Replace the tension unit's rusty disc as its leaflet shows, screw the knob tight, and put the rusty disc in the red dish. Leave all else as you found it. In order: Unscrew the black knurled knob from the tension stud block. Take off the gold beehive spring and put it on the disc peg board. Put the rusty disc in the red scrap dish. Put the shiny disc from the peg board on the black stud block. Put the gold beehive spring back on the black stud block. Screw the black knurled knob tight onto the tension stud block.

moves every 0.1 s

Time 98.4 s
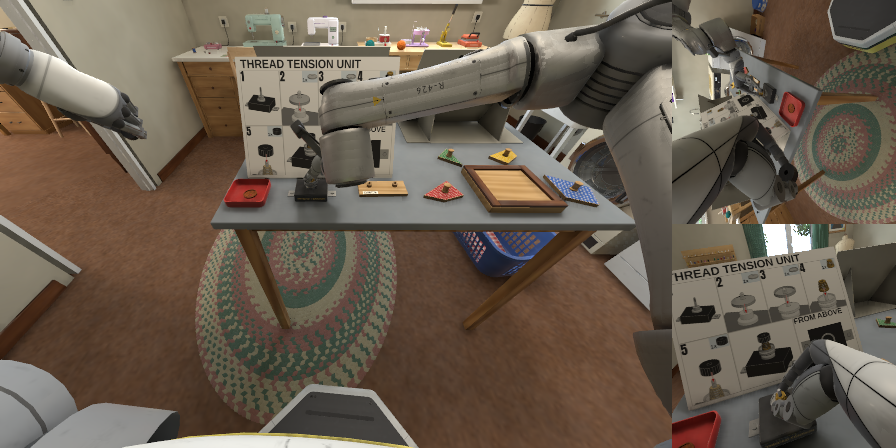C546 R487582370440573533548500588005t516536634i518566636m507548568r489546560e585516324 L396553363474571566405468496013t515470634i516431635m507451569r489454561e356520254 E505546

R501499499500500500500t500499500i500501500 L505499499499500499500t498492498
L513499500497499498500t498492498
R502495498t499496500i499504500 L523500501495499497500t498492498
R507487495t499493500i499507499m500500502r500498504 L535501502492499496500t498492498
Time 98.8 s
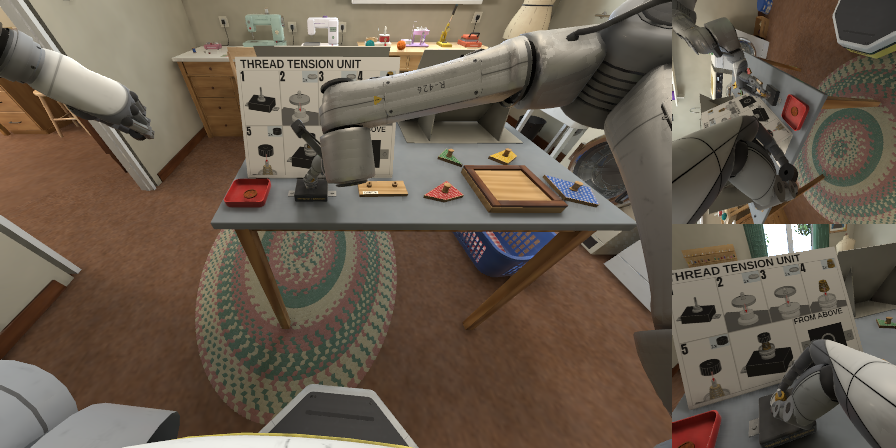C546 R487582370440573533548500588007t516535634i517568636m507548568r489546560e585516323 L402553364475574562404471497013t515470634i516431635m507451569r489454561e358517257 E505546

R514479492500502500500t498490499i499509499m500499508r500499506 L542502503490498495500t498492498
R523473490500504500500t498489500i499510500m500499506r500499506e516480486 L548502503489498494500t498492498
R532470489500506500500t498489500i500510500m499500507r500499506 L550502503489498493500t498491498i502509497
R541473488500509499500t498489500i500511500m499500506r500499505 L551503504488498493500t498490498i502511497
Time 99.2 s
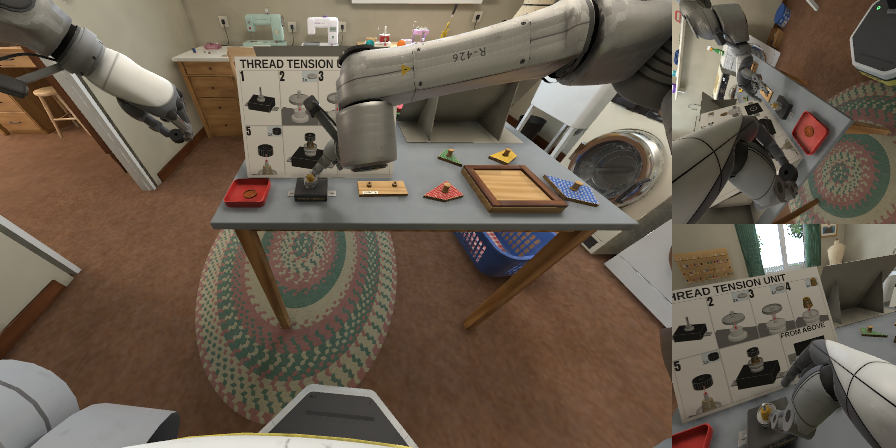C546 R497571367442573536553500585025t514522634i516580636m507547575r489544567e593508317 L421555365480585548402479498013t515470634i517431635m507451569r489454561e364509270 E505546

R547479488499510499500t498489500i500511500r500499504 L551503504488498494500t498488497i502513496m500500499r500499499e525480536
R550483489499511499500t498489500i500511500 L550504505488498494500t499485496i502514496e526482535
R551486489500511499500t498490500i500510500 L550504504488498493500t499483495i502515495e527487535
R551487490500510500500 L550505504488498493500t499482495i502516495
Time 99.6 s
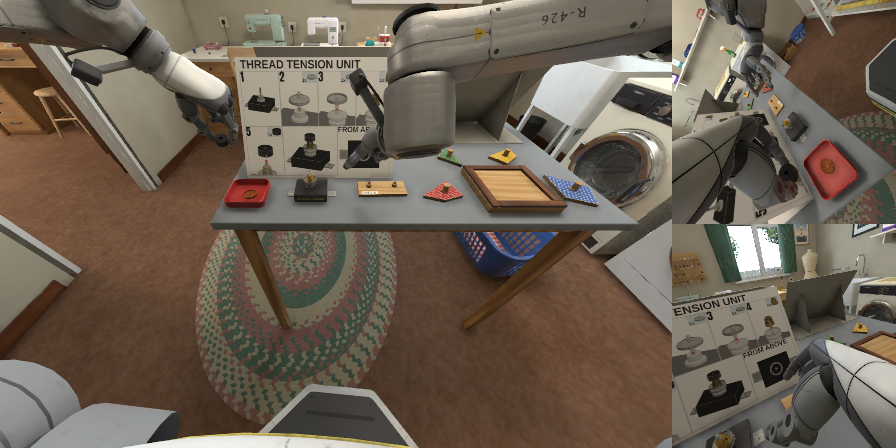C546 R518563363449574545566499575045t512509634i516594636m506547580r489543571e607503307 L443558367487595530401488498012t515470634i517432635m507451568r489453560e375501286 E505546

R552488490500510500500 L550505504488497494500t499482495
R553489490500511500500e532497470 L551506504488497494500t499482495
R552490490500511500500e530498469 L550508504488497494500t499482495
R552490490501511500500e531501468 L548509504489498494500t499483495
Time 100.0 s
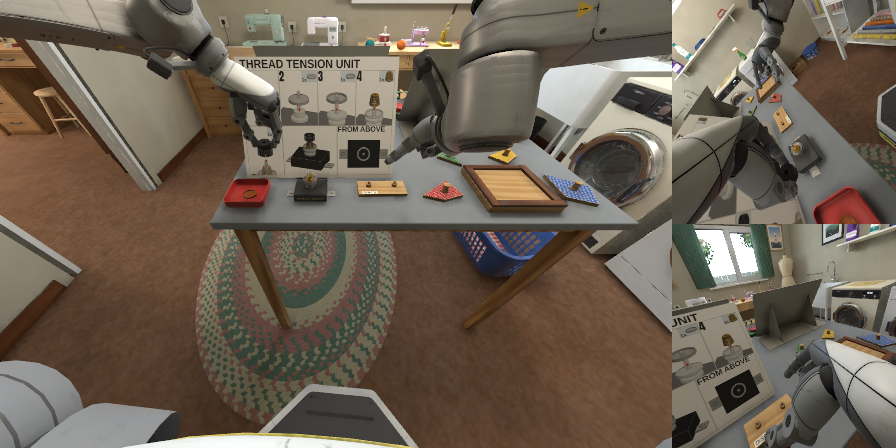C546 R540559359456573552577500564050t511505634i516597636m506547580r489543571e622501294 L465561369495599511400495495012t515469634i517431635m507451568r489453560e388499301 E505546

R553491491501511500500e530504466 L546510504490498495500t499483495
R553491491501511500500e529506465 L540511503494498496500t499483495
R551491490501511500500e526507466 L531511502498499498500t499483495
R545492491501510501500e522507469 L519510500500500499500t499483495
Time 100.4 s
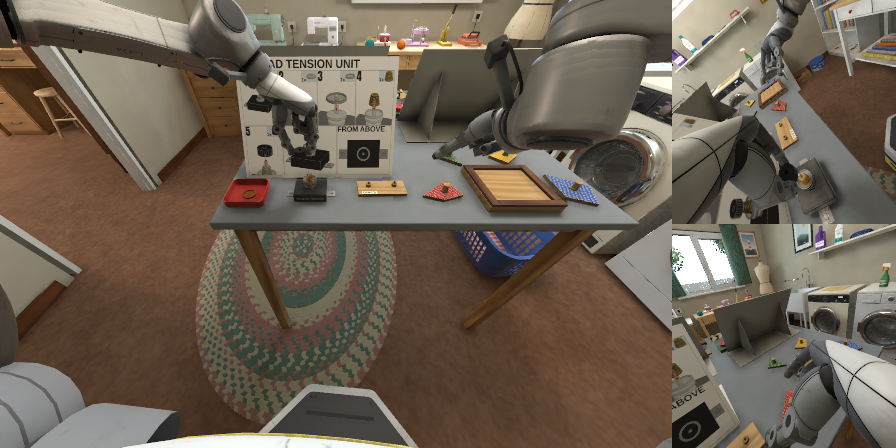C546 R563555356465572560586500551050t511505634i516597636m506547580r489543571e635503278 L483566370499600500400499493012t515469634i517431635m507451568r489453560e398500311 E505546

R537494493501508501500 L509509500t499484495i502515495
R528495495500506500500 L503505500t498490497i501510497
R518497496500504500500 Lt498493498i501508498
R508498498 Lt498492498
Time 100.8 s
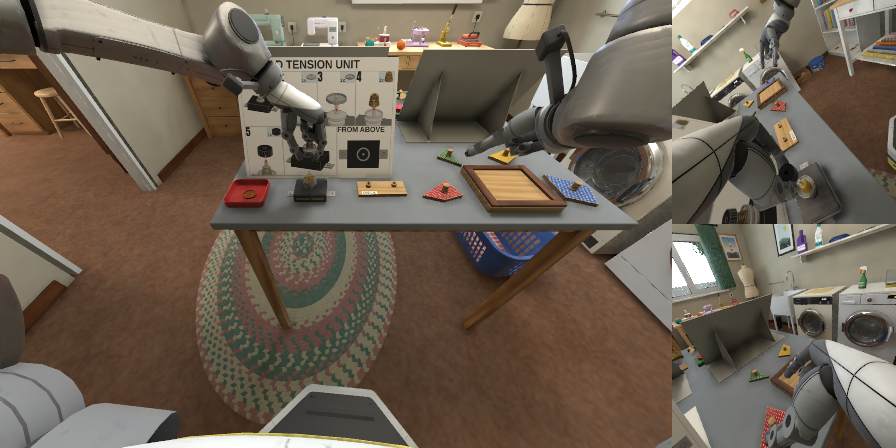C546 R577553354469571564590501543050t511505634i516597636m506547580r489543571e641506268 L486569370500600500400500493013t515470634i517431635m507451568r489453560e400501313 E505546

Lt498491498i501507498m500500501r500501501
Lt498491498
R499499499 Lt498491498
Lt498492498
Lt498492498i501508498
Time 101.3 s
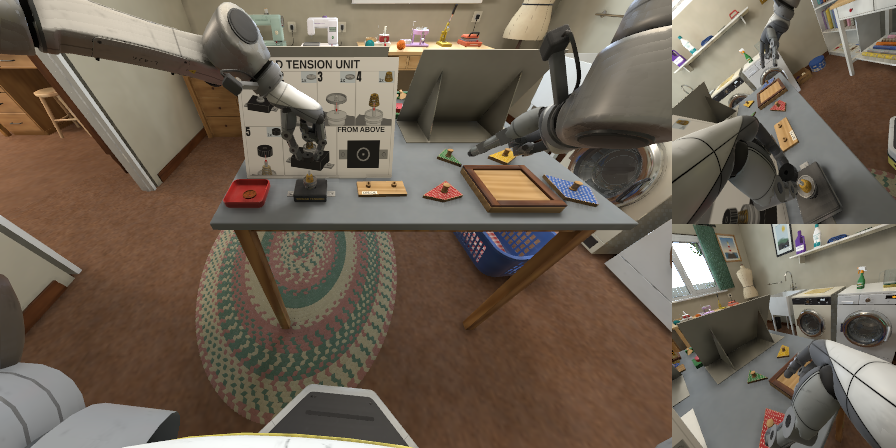C546 R577553354470571564590500543050t511505634i516597636m506547580r489543571e642506268 L485569370500600500400500493013t515470634i517431635m507451568r489454561e400501313 E505546

Lt498492498
Lt498492498
Lt498492498
Lt498492498
Lt498492498
Lt498492498
R499499499 L499499499t498492498
R498499499 L498499499t498492498
Lt498492498
Lt498492498
Lt498492498
Lt498492498
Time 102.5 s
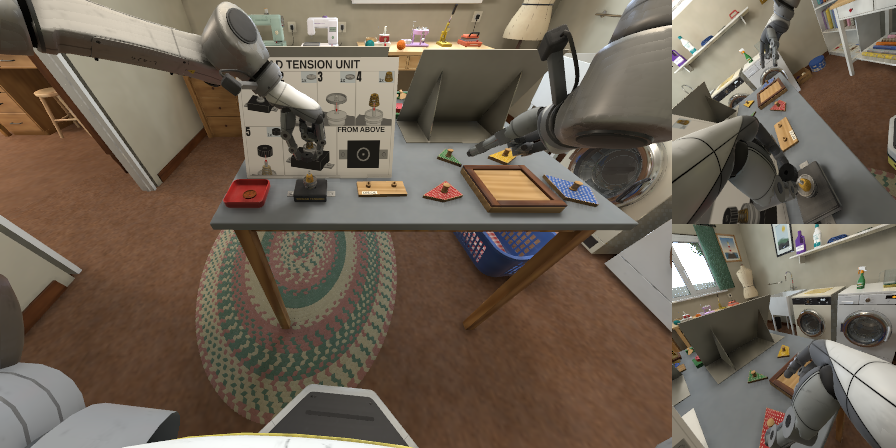C546 R577553354470571564590500543050t511505634i516597636m506547580r489543571e641506268 L485569370500600500400500493013t515470634i517431635m507451568r489454561e400502313 E505546

L500501499t498492498
L500503499t498492498
L499505499t498492498
L499505499t498492498
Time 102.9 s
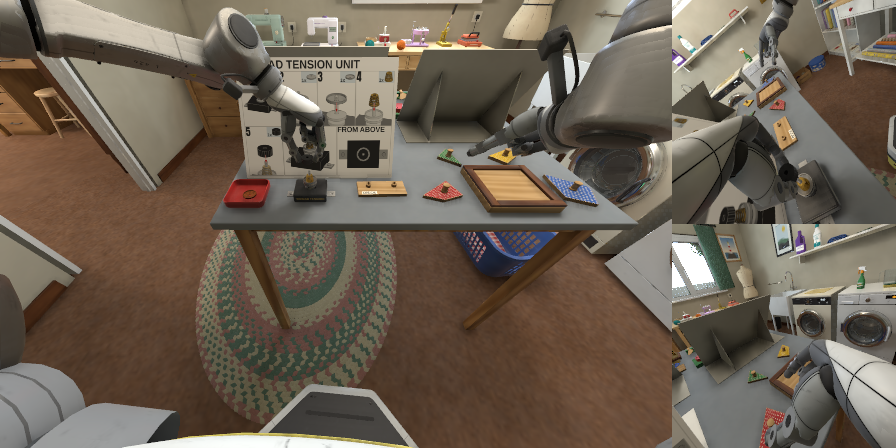C546 R577553354470571564590500543050t511505634i516597636m506547580r489543571e641506268 L485571370500600500400500493013t515470634i517431635m507451568r489454561e399502313 E505546

L499504499t498492498
L500504499t498492498
L500504499t498492498
L500504499t498492498
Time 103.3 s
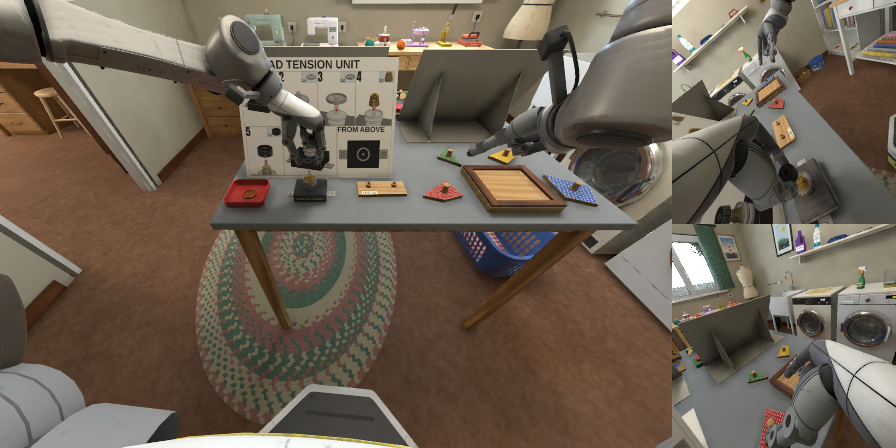C546 R577553354470571564590500543050t511505634i516597636m506547580r489543571e641506268 L485573371500600500400500493013t515470634i517431635m507451568r489454561e399503314 E505546

L499505499t498492498
L499505499t498492498
L500504499t498492498
L500503499t498492498
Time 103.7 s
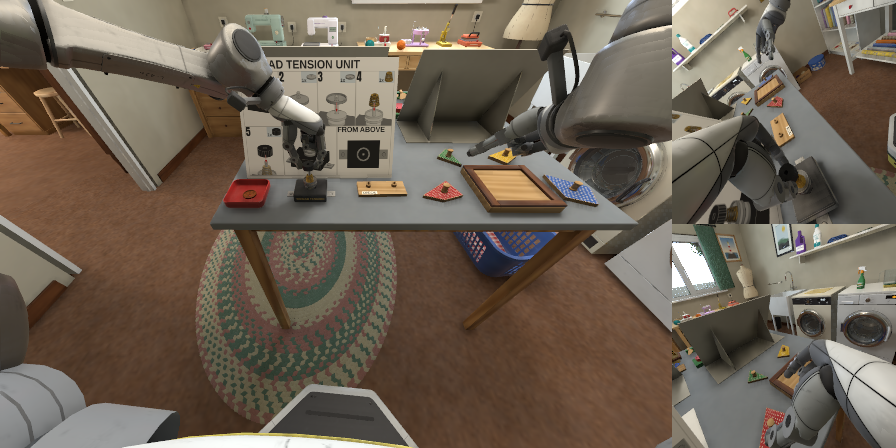C546 R577553354470571564590500543050t511505634i516597636m506547580r489543571e641506268 L485575371500600500400500493013t515470634i517431635m507451568r489454561e399504315 E505546

L500503499t498492498
L499503499t498492498
L499504499t498492498
L499504499t498492498
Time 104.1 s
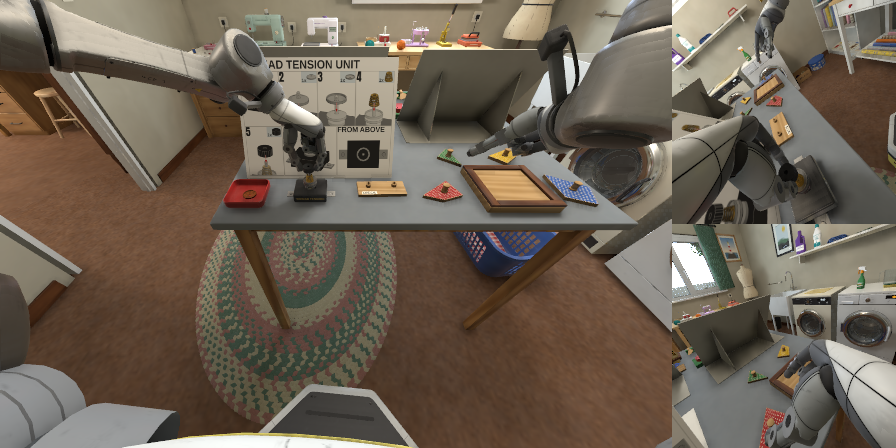C546 R577553354470571564590500543050t511505634i516597636m506547580r489543571e641506268 L485577371500600500400500493013t515470634i517431635m507451568r489454561e399505315 E505546

L499504499t498492498
Lt498491498i501509498
Lt498492499i501509498
Lt498493499
Lt498493499
L499499499500505500500t498493498
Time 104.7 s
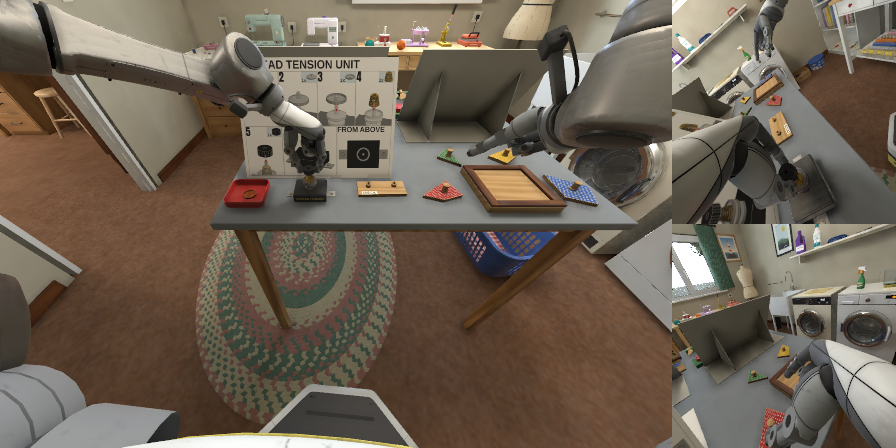C546 R577553354470571564590500543050t511505634i516597636m506547580r489543571e641506268 L485578371500600500400500493012t515469635i517430635m507451568r489454561e399505315 E505546

L499499498500513500500t498493498
L499500498500527500500t498493498
L500500499500542500500t498493498
L500499499500549500500t498492498i502512497
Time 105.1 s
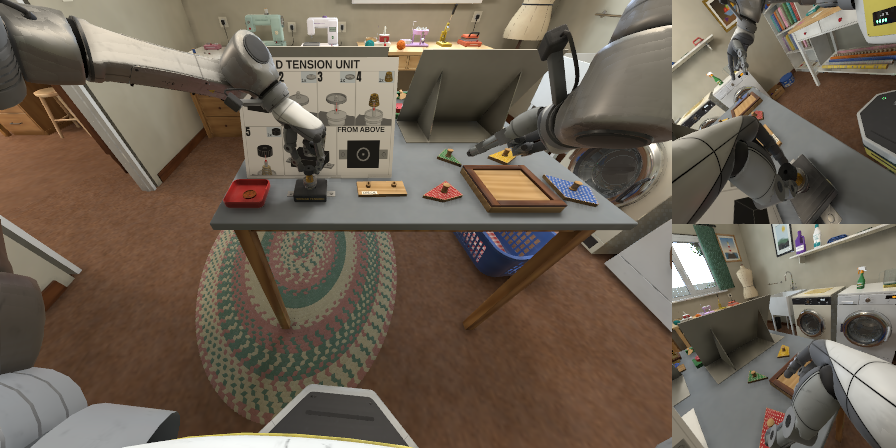C546 R577553354470571564590500543050t511505634i516597636m506547580r489543571e641506268 L485578370500600501405500532012t515469634i516430636m507451568r489454561e404512321 E505546

L500500499499551501500t498490497i502513496e544517526
L500500498499551501500t498488497i502515496m500500499r500499499
L500499498500551501500t499486496i503516495
L499499499500551501500t499484495i503517494
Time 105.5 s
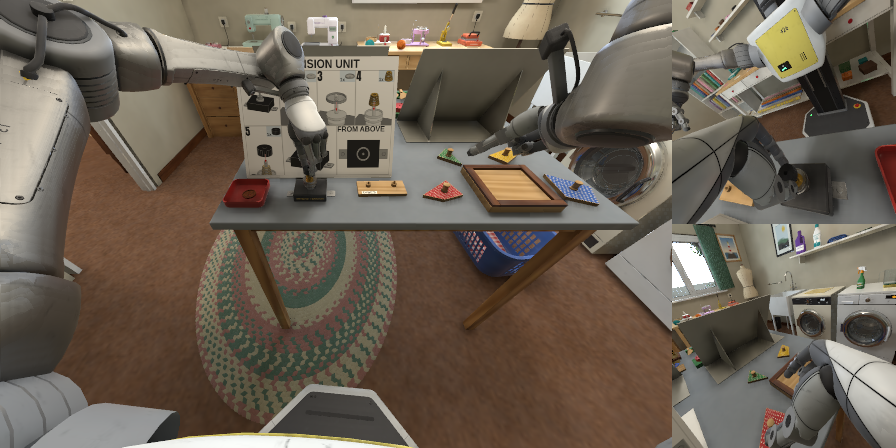C546 R577553354470571564590500543050t511505634i516597636m506547580r489543571e641506268 L485577370502600500455501589012t515469634i516431635m507451568r489453560e421518331 E505546

L500499499500551502500t499483495i503517494
L500499499501552502500t499483495e546498506
L500499499501552502500t499483495e542486499
L500499499501551502500t499483495e538478494
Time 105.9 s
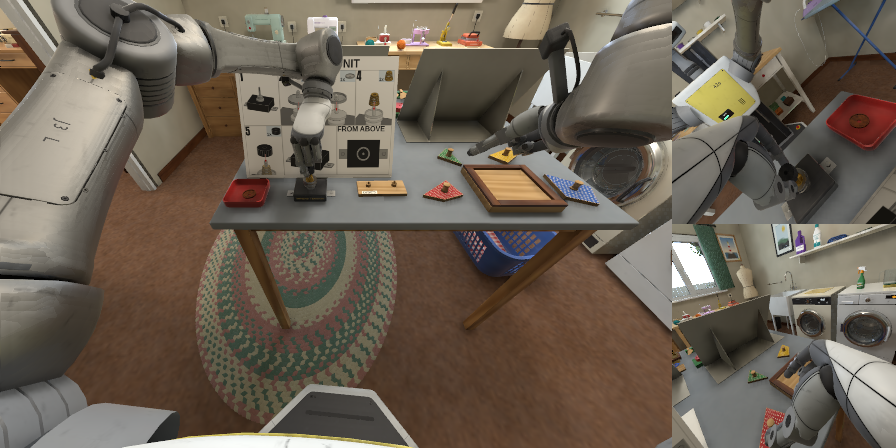C546 R577553354470571564590500543050t511505634i516597636m506547580r489543571e641506268 L485578370502600500530500595012t515469634i517432635m507451568r489453560e439516334 E505546

L500499499501551502500t499483495e531474490
L499499499501551501500t499483495
L499499499501552501500t499483495e510477489
L500499499501551501500t499483495
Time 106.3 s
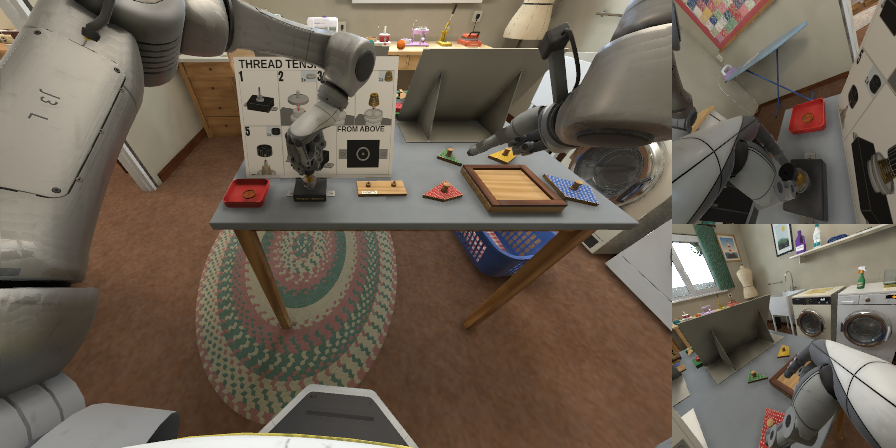C546 R577553354470571564590500543050t511505634i516597636m506547580r489543571e641506268 L485578370501600499588500548012t515469634i517432635m507451568r489453560e446505329 E505546

L500499498501551501500t499483495
L500499499501552500500t499483495
L499499499501552500500t499483495e480480487
L499499498501551500500t499483495
